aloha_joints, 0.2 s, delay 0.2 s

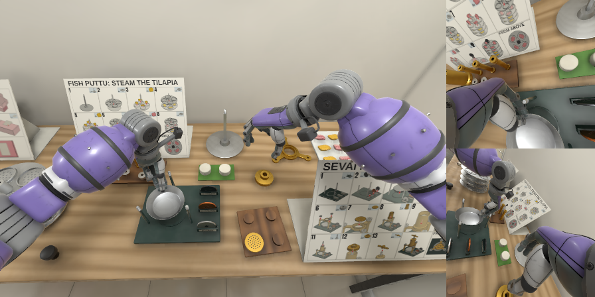R joints 52 40 -40 112 61 -76 -1, 451 -102 234, 0 0 -100, 65 76 0, 60, tips 15 10 124, 24 85 125, 7 85 125, -10 40 66. L joints 51 35 -50 89 46 -98 68, 420 185 89, -53 -21 -82, -69 -46 56, 0, tips 12 -40 123, 24 -49 124, 3 -52 125, -11 -43 56. Torso joints 526. Base. Head 0 48. Camera 98 0 621, 67 0 -74, 0 -100 0
[0.887, 0.608, -0.875, 1.557, 0.811, -1.719, 1.182, 0.00, 0.012, -0.040, 0.123, 0.024, -0.049, 0.124, 0.003, -0.052, 0.125, -0.011, -0.043, 0.056, 0.909, 0.703, -0.697, 1.953, 1.056, -1.332, -0.010, 0.62, 0.015, 0.010, 0.124, 0.024, 0.085, 0.125, 0.007, 0.085, 0.125, -0.010, 0.040, 0.066, 0.526, 0.000, 0.000, 0.000, -0.001, 0.838]

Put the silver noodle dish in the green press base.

[0.843, 0.569, -0.901, 1.448, 0.757, -1.609, 1.149, 0.01, 0.020, -0.067, 0.110, 0.020, -0.039, 0.119, 0.005, -0.039, 0.117, -0.011, -0.043, 0.056, 0.909, 0.703, -0.697, 1.954, 1.056, -1.331, -0.010, 0.62, 0.015, 0.010, 0.124, 0.024, 0.085, 0.125, 0.007, 0.085, 0.125, -0.010, 0.040, 0.066, 0.526, 0.000, 0.000, 0.000, -0.001, 0.837]
